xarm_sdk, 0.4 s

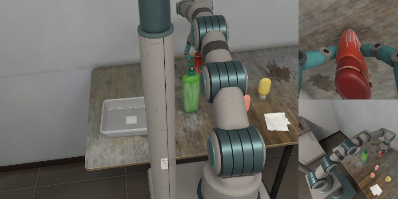R 759 -99 109, 0 0 -100, -62 79 0, 41, tips 0 -28 178, 29 17 178, -24 14 177. Camera -463 229 902, 78 -5 -62, -11 -99 -6
arm.set_servo_cartesian([758.8, -98.7, 108.7, 180.0, 0.0, -141.9])
arm.set_gripper_position(188)
arm.move_thumb(0.0, -28.4, 178.0)
arm.move_index(29.4, 17.1, 178.3)
arm.move_middle(-24.4, 14.3, 176.9)

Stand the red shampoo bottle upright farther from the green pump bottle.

arm.set_servo_cartesian([759.5, -99.5, 108.4, 180.0, 0.0, -141.9])
arm.set_gripper_position(205)
arm.move_thumb(0.0, -31.5, 177.8)
arm.move_index(31.5, 18.4, 178.3)
arm.move_middle(-26.6, 15.5, 176.9)
